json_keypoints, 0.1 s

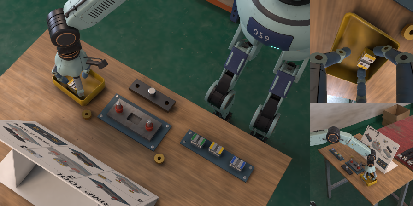R 501 -405 31, 0 0 -100, 99 -12 0, 51, tips 0 -32 146, 30 17 146, -29 17 147. Base. Camera 996 180 1191, -42 -26 -87, -54 84 1
{"arm": {"points": [501.1, -404.1, 150.7, 465.9, -400.4, 30.7, 536.4, -408.9, 30.8], "thumb": [0.0, -32.0, 146.3], "index": [30.4, 17.3, 146.3], "middle": [-29.1, 17.0, 146.6]}, "base": [0.0, 0.0, 0.000]}

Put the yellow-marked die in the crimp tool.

{"arm": {"points": [500.9, -403.8, 151.1, 466.9, -400.3, 31.0, 534.9, -408.7, 31.1], "thumb": [0.0, -32.9, 145.9], "index": [28.0, 15.8, 146.2], "middle": [-28.0, 16.3, 146.6]}, "base": [-0.1, 0.0, 0.000]}
